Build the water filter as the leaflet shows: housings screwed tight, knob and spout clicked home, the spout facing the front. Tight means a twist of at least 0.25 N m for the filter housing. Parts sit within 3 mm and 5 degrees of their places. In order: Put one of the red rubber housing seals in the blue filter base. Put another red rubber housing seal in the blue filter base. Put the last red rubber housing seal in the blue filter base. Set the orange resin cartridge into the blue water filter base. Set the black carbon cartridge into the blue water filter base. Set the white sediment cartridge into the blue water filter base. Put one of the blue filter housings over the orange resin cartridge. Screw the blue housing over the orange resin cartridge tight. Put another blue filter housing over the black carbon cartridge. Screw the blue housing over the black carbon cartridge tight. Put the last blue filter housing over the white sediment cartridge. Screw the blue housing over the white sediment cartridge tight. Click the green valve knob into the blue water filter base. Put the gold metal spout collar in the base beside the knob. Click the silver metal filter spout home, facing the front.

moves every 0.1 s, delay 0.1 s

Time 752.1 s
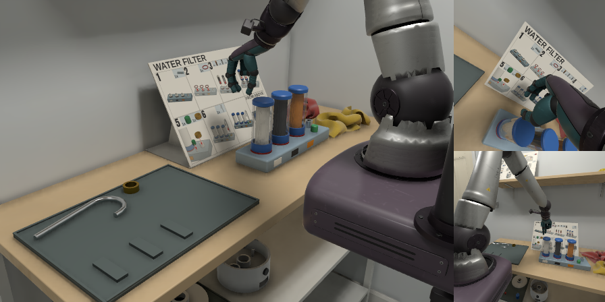C523 R509569513500600500425500566028t515526624i524568625m506568625r490540566l479539560e555463433

R443519465500474501500
R445520466499474501500
R447521467499474501500
R448522467500474501500
R449524466500474501500
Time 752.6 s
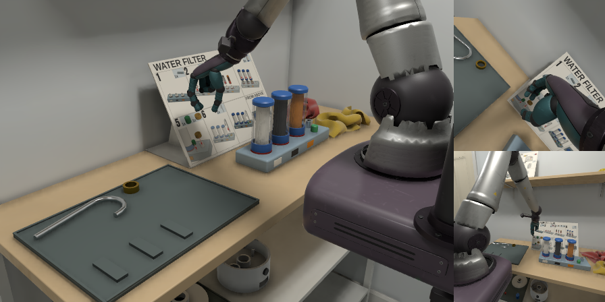C523 R487577500500600500407500536028t515526624i524568625m506568625r490540566l479539560e551466439

R450525466500474501500e475520521
R451527465500473500500e472522520
R452528465500473500500
R453529464500473500500
R454530463500474501500
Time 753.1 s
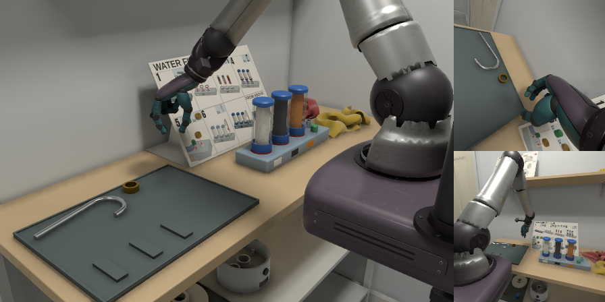C523 R467587486500600500400500501028t515526624i524568625m506568625r490540566l479539560e541474447

R455530464500474501500
R457530464500475501500
R462530470500478501500
R470530475500483500500
R482522484500489500500
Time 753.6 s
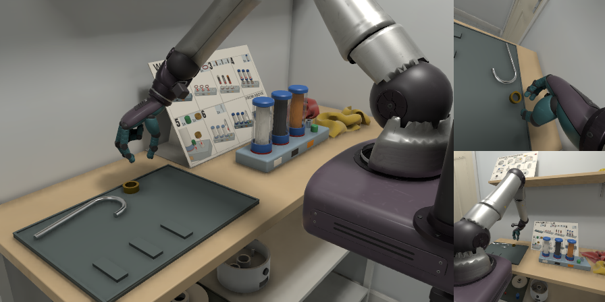C523 R450599473500600500406500467028t515526624i524568625m506568625r490540566l479539560e529486453

R491512491
hold
hold
hold
hold
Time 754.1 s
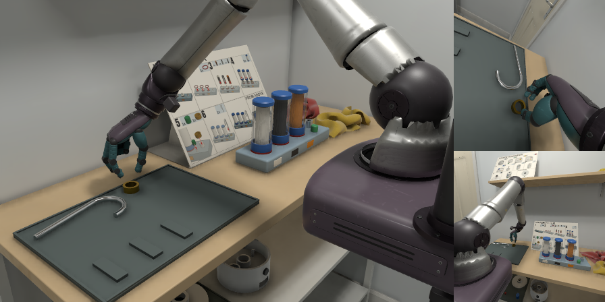C523 R445605468500600500409500458028t515526624i524568625m506568625r490540566l479539560e524491455

hold
hold
R502499501
hold
hold
R502500501
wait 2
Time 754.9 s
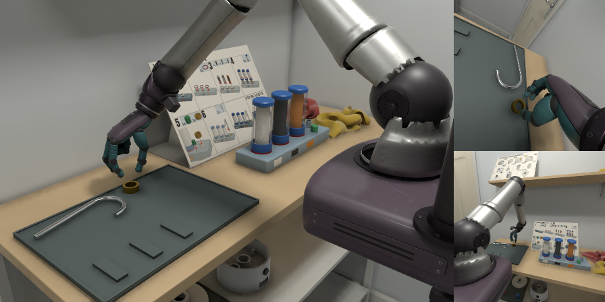C523 R445605469500600500409500458028t515526624i524568625m506568625r490540566l479539560e524491455

R501499500
R501501500t500493500i500507500m500507500
R501510499t500490500i500510500m500510500
R501520499i500508500e494513507
R501527499e492518510
R501527500e493518510
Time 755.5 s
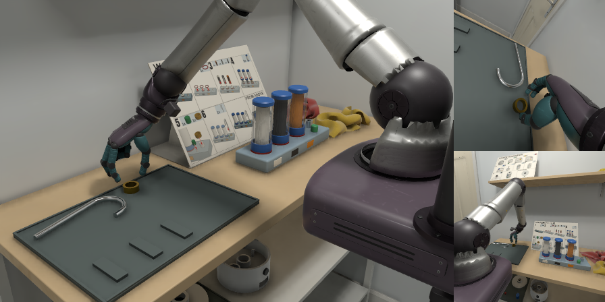C523 R445609469500600500409500458046t515517624i524577625m506577625r490540566l479539560e524493456

R501520500e495514508
R502511500500500501500e497509505
Re499504502
hold
hold
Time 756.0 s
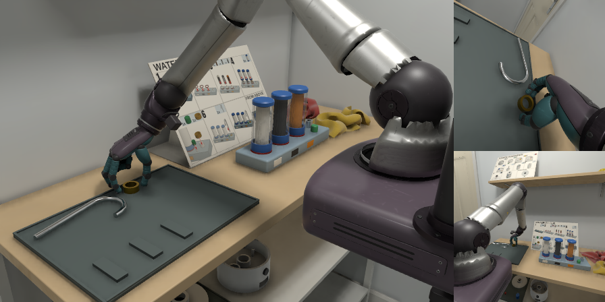C523 R445615469500600500409500458047t515516624i524578625m506578625r490540566l479539560e522497459

hold
Rt500505500i500495500m500495500
hold
Ri500495500m500496500
Rt500503500i500495500m500496500
Rt500503500i500495500m500496500
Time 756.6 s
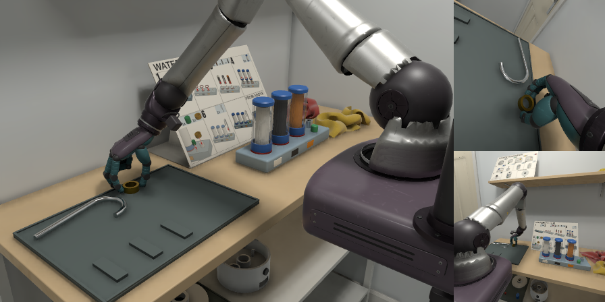C523 R445615469500600500409500458037t515520624i524572625m506573625r490540566l479539560e522497459

Ri500495500m500496500
R501498500t500498501i499500500m500496501
R504490502m500496500
R509480506500501500500t500501500i500498500m500500499
R520471516500502500500t501509499i500494499m500498499r500500499l500500499
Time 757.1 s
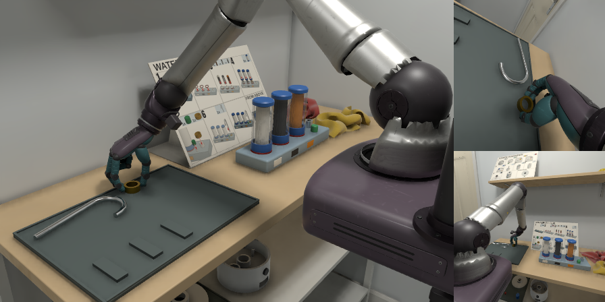C523 R445614469500600500409500458035t515519625i523570626m506567626r490540566l479539560e522497459

R532466525500503500500t501513497i500492498m500496498r500500497l501500497
R543465535500504500500t501514497i499492498m500494498
R500500499500500500500t499501501i500498501m500497501r500500502l500500501
Rt499498502i500499501m500499502
Rt499498502i501498501m500498502
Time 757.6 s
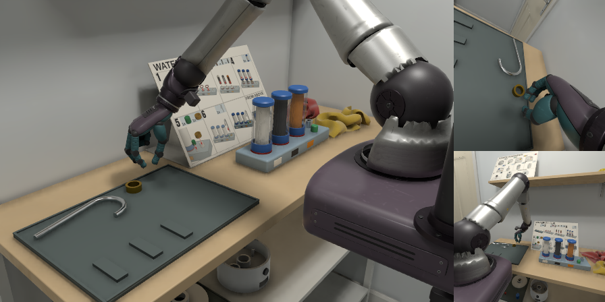C523 R453605476499600500408499461017t515531623i523562625m506563624r490540565l479539558e531489459

Rt500503500i500496500m500496500
Rt500505500i500496500m500495500
Rt500505500i500495500m500495500
Rt500504500i500495500m500495500
Rt500504500i500495500m500495500
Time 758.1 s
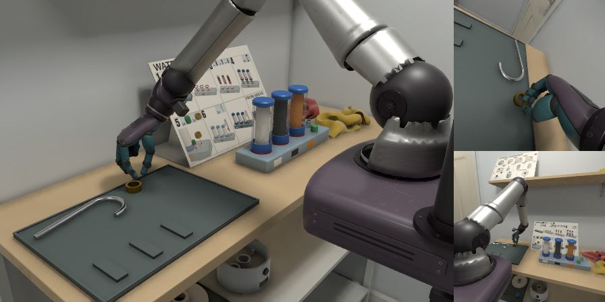C523 R449608472500600500409500459007t515535624i524556625m506557626r490540566l479539559e527492458

Rt500501500i500498500m501500500
R499495497500502500500t500486500i500518500m500517500
R497489493500504500500t500479500i501527501m500524500
R495487491500505500500i500520500
R494491490500506500500
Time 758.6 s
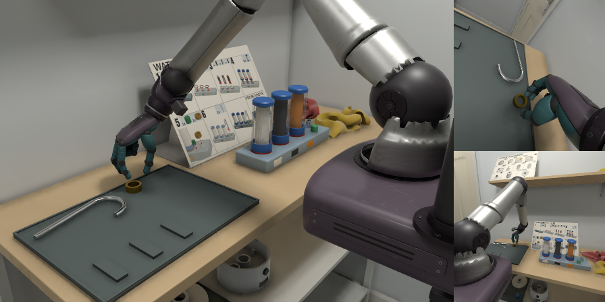C523 R448607471500600500408500462037t515521625i524574626m506573626r490540566l479539559e527491458

R496496492
hold
R500499498
hold
hold
hold
